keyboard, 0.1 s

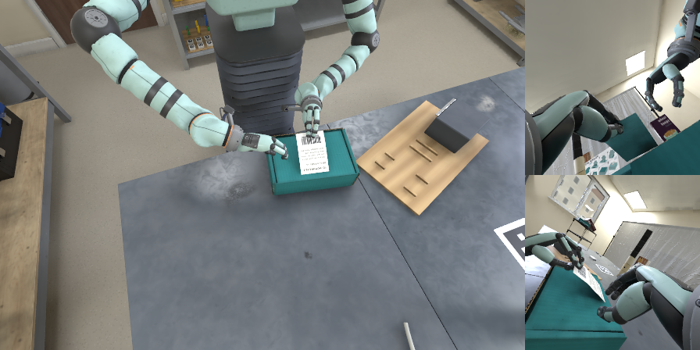R 31 601 389, 55 83 8, 79 -49 -38, 22, tips 13 21 104, 18 55 105, 3 56 105. L 119 602 451, -10 22 -97, -11 97 23, 0, tips 12 -34 104, 17 -40 105, 3 -43 104. Base. Camera 1483, -1 88 47, 100 2 0

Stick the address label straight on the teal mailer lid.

R> d5 s2 k1 j2 x7 thumb 0 1 0 index 0 -1 0 middle 0 -1 0 L> f2 w1 i1
